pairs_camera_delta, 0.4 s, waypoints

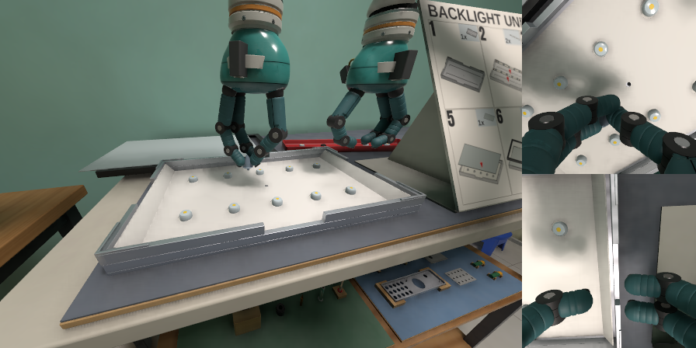R 173 -47 304, 1 91 42, 97 -12 22, 24, tips 0 -21 129, 12 20 130, -12 20 130. L -14 -28 263, -5 90 42, 89 23 -40, 0, tips 0 6 145, 12 1 144, -12 -13 147. Base. Head -14 26. Camera 979, 0 -90 -44

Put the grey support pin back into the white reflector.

R: position x=-2 y=-2 z=-1 rotation rx=+0.2 ry=+0.0 rz=+0.1 grip=-1 thumb thumb_x=+0 thumb_y=+0 thumb_z=+0 index index_x=+0 index_y=+0 index_z=+0 middle middle_x=+0 middle_y=+0 middle_z=+0 | L: position x=+28 y=+9 z=+13 rotation rx=+0.6 ry=-6.5 rz=-2.6 grip=+1 thumb thumb_x=+0 thumb_y=-13 thumb_z=-6 index index_x=+0 index_y=+8 index_z=-4 middle middle_x=+0 middle_y=+16 middle_z=-7 | base forward=+0 left=+0 turn_left=+0.0 | head pan=+0.3 tilt=-0.1
